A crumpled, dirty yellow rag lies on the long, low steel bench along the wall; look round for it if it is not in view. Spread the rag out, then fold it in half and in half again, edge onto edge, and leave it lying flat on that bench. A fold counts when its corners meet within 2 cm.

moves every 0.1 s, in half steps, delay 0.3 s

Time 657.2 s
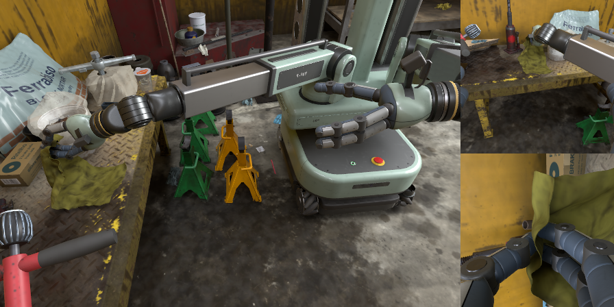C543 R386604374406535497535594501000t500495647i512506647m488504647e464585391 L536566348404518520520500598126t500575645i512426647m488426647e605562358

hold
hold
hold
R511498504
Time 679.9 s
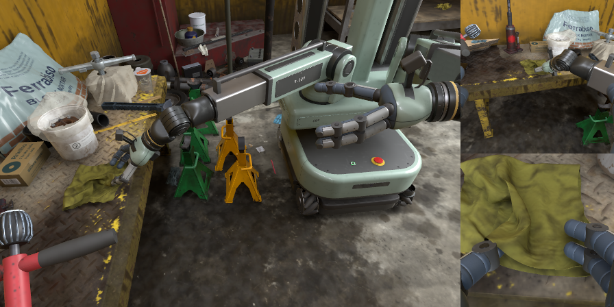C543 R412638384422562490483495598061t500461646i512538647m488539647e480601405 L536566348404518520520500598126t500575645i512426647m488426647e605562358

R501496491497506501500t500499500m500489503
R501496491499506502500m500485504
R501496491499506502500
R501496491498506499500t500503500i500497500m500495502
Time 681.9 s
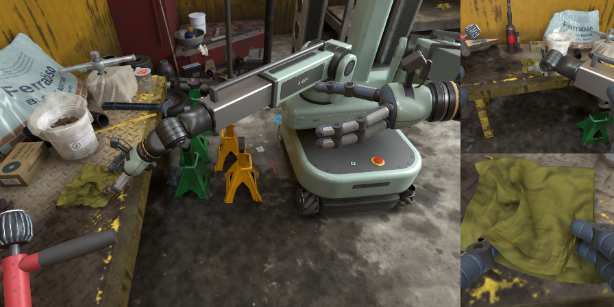C543 R412638378421562499497499600065t500460646i512538646m488546646e479600394 L536566348404518520520500598126t500575645i512426647m488426647e605562358

R501496498510500499500
R501492498520500498500i500501500
R501486498529498498500t500499500m500496500
R502482501532498498500i500502500m500497500
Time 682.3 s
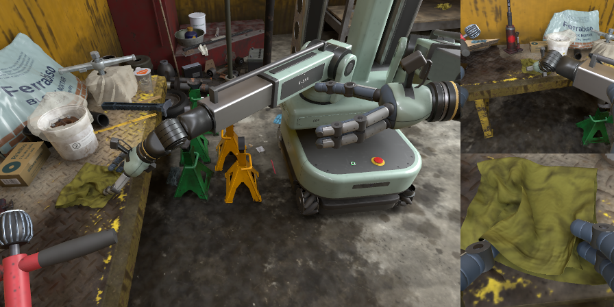C543 R412638377421562499498499600065t500460646i512538646m488545646e479600394 L536566348404518520520500598126t500575645i512426647m488426647e605562358

R501484505527500497500
R502486513523500497500
R503488515518500497500
R503490518517500498500
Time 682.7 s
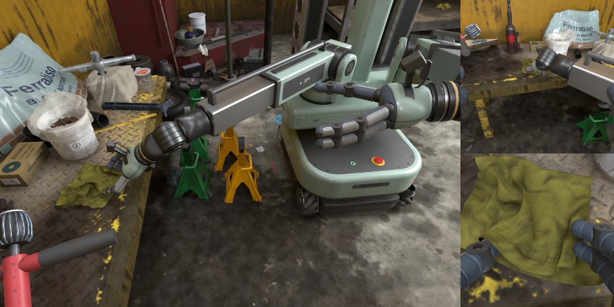C543 R412636377422562508497483599064t500459646i512539646m488541647e478599389 L536566348404518520520500598126t500575645i512426647m488426647e605562358

R503490518514500499500
R502492520513500498500
R502494520508500498500
R502494520508498498500
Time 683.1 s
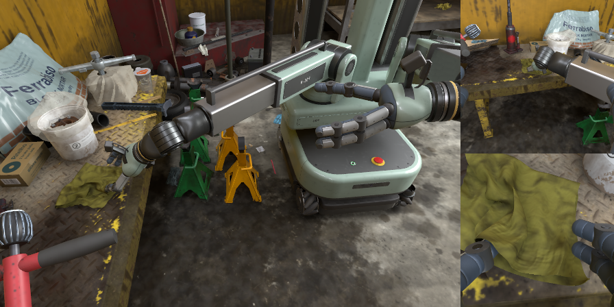C543 R412635380423562515497473596064t500459646i512540646m488541647e478598387 L536566348404518520520500598126t500575645i512426647m488426647e605562358

R503496515
R502496508
hold
hold
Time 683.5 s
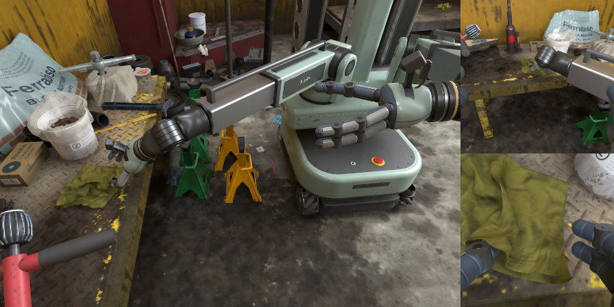C543 R412634383424562518496467594064t500459646i512540646m488541647e478597388 L536566348404518520520500598126t500575645i512426647m488426647e605562358

R500498507
R500498512
R499500518
R499500518
hold
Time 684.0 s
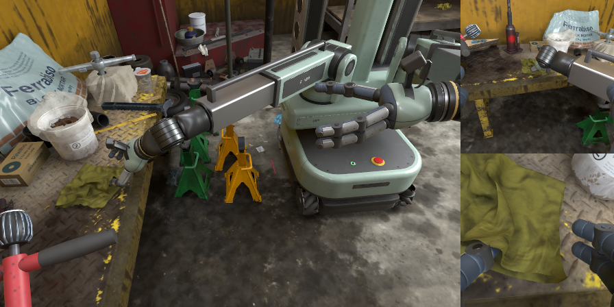C543 R412634384424562518495467594064t500459646i512540646m488541647e478597389 L536566348404518520520500598126t500575645i512426647m488426647e605562358

R500498507
hold
R502498501
hold
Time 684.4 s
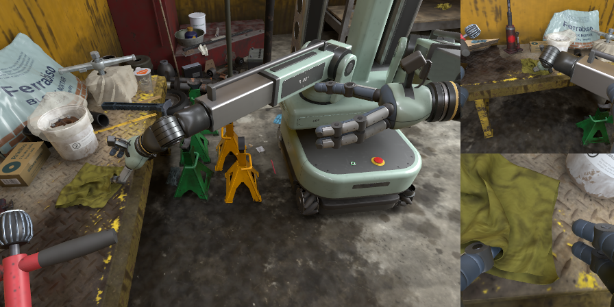C543 R412634387424562518495467594064t500459646i512540646m488541647e478597392 L536566348404518520520500598126t500575645i512426647m488426647e605562358

hold
R503498495497500501500t500512500i500488500m500488500
R503500490495500501500
R503502488495498501500t500512500i500488500m500488500
R504502486495498501500t500504499i500497500m500497500
R504502486495498501500t500513496i500491498m500490498
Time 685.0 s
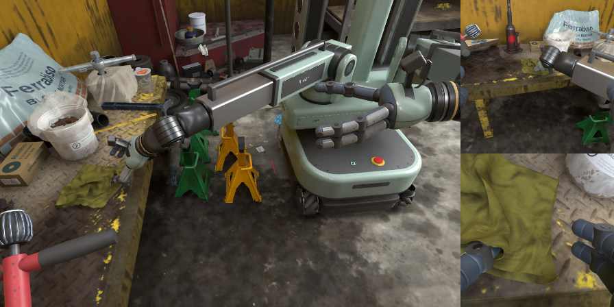C543 R412635387424562518495467594060t500461646i512538647m488539647e478598392 L536566348404518520520500598126t500575645i512426647m488426647e605562358

R504502486492498502500t500505498i500497499m500497499
R504504486492498502500t500511497i500492498m500492498
R504504486492498502500t500495502i500502501m500501501
R503504488493498500500
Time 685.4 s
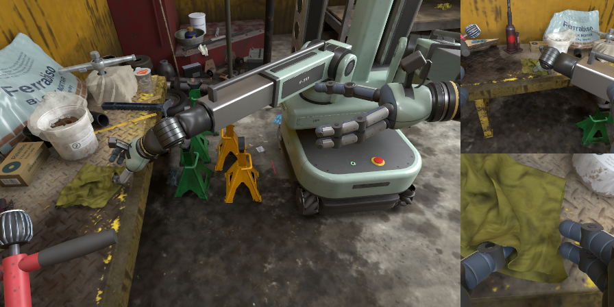C543 R413635385423562515495470595037t500473645i512527646m488528646e479598391 L536566348404518520520500598126t500575645i512426647m488426647e605562358

R502504489493500500500
R502502492490500501500
R502502492490500501500m500501500
R502502492490500501500
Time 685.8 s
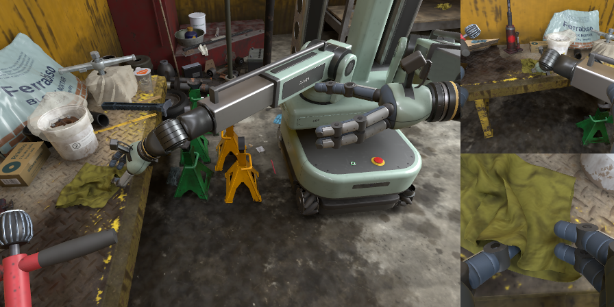C543 R413637382422562512494474596031t500476645i512524646m488524646e480599391 L536566348404518520520500598126t500575645i512426647m488426647e605562358

R502504492490500501500
R502504492490500501500
R502504492490500501500
hold
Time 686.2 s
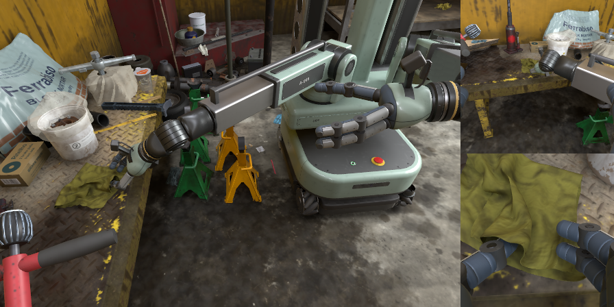C543 R413638381422562508494480598035t500473645i512526646m488525647e480600392 L536566348404518520520500598126t500575645i512426647m488426647e605562358

hold
hold
hold
R501500498502500501500
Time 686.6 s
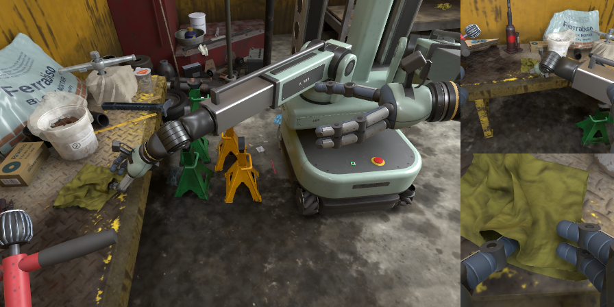C543 R413639379422562505494485599035t500473645i512526646m488526647e480601392 L536566348404518520520500598126t500575645i512426647m488426647e605562358

hold
Rm500499500
hold
hold
R501498503t500490500i500508500m500508500
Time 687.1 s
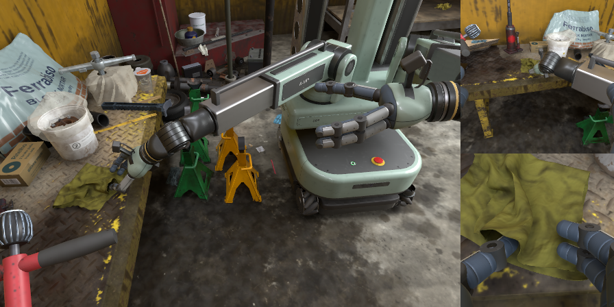C543 R413639379421562505494484599035t500474645i512526646m488526647e480601392 L536566348404518520520500598126t500575645i512426647m488426647e605562358

R501498505498502499500t500488500m500510500
R502498508496502500500t500487500m500510500
R501500510496504500500t500490500m500504500
Rm500500499
R500500507497502501500t500497501i500499500m500499500
Rt500505500i500496500m500497500
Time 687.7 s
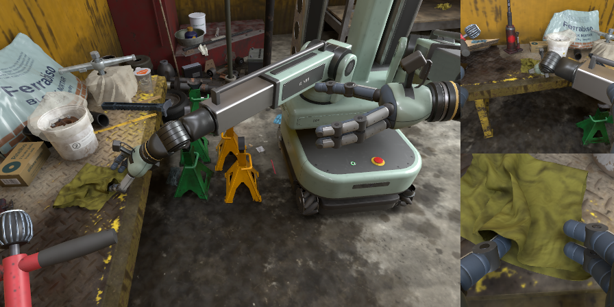C543 R413639380422562505495485599051t500466645i512532647m488534647e481601393 L536566348404518520520500598126t500575645i512426647m488426647e605562358

Rt500511499i500493499m500494499
Rt500517497i500490498m500490498
Rt500512498m500491499
Rt500506500i500495500
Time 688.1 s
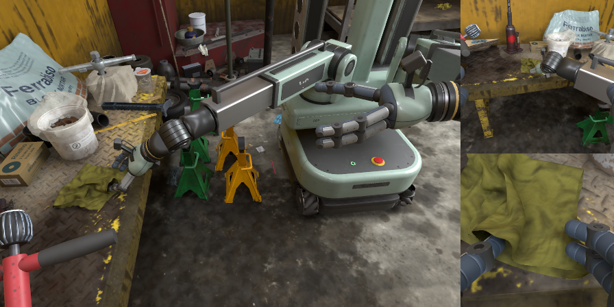C543 R414639381421562505496488599055t500462645i512532647m488534646e481601394 L536566348404518520520500598126t500575645i512426647m488426647e605562358

Rt500501501
Rt500498502m500498501
hold
hold
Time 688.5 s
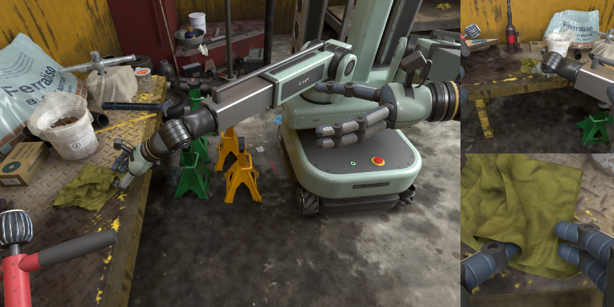C543 R413639381421562505497487599031t500477643i512523645m488526645e481601394 L536566348404518520520500598126t500575645i512426647m488426647e605562358

hold
Ri500500501
hold
Rt500499500
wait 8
R499490497513500498500
R501482494525500496500i500501500m500499500
R501480494525500496500i500503500
Rm500501500
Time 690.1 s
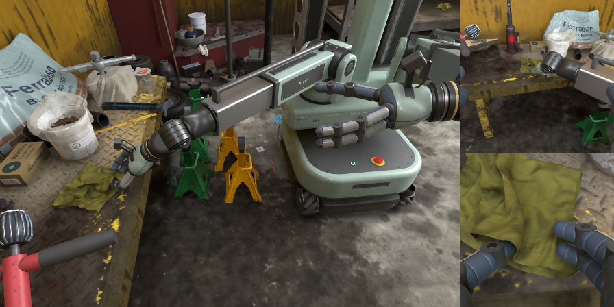C543 R414639381422562506497487599033t500474645i512523647m488525646e481601394 L536566348404518520520500598126t500575645i512426647m488426647e605562358

hold
hold
hold
R500498496501502498500t500504500i500495500m500496500
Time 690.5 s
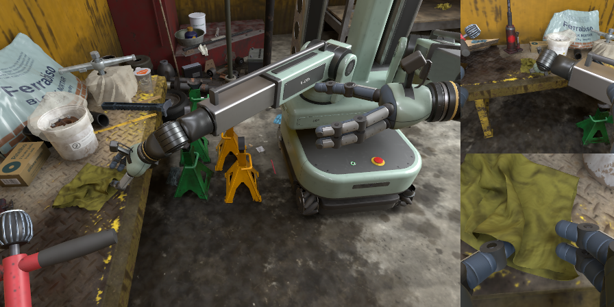C543 R414636381423562513496475597034t500474645i512525647m488525646e480599389 L536566348404518520520500598126t500575645i512426647m488426647e605562358

R501498491501504494500
R500498488501506491500t500504500i500495500
R500498488501508491500t500504500i500496500m500496500
R502498489501508491500t500502500m500499500
R503498488501508491500t500509497i500492498m500493498
